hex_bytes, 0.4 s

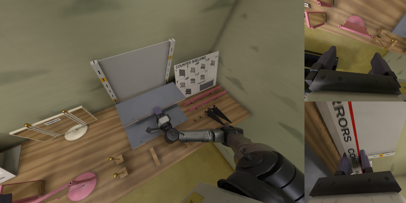R 26 570 289, -45 -1 89, 0 -100 -1, 28. L -389 327 -108, 0 100 0, 82 0 57, 94. Head -35 58. Camera 736, 0 85 53, 100 0 0

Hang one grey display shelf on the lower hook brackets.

7F5800A02800800800FFF800800800800800800000800800
